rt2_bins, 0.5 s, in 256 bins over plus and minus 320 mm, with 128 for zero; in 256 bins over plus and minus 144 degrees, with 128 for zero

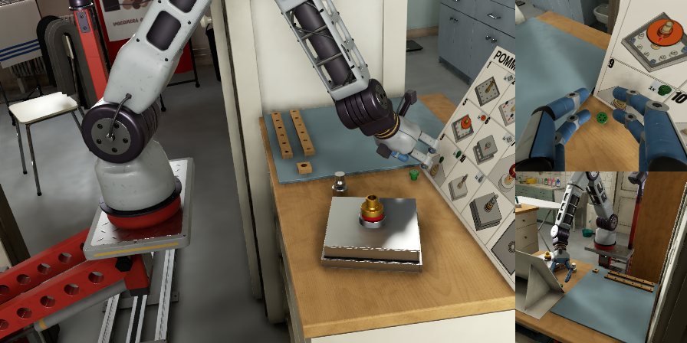R 887 7 62, 59 42 -70, 58 -81 1, 34, tips 19 -25 147, 18 25 146, -18 25 146, -18 -25 147. Base. Camera 520 -952 600, 2 87 -48, 99 -8 -11

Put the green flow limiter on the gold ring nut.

0 128 128 125 128 128 128 186 128 128 128 128 128 128 128 128 128 128 128 128 128 128 128
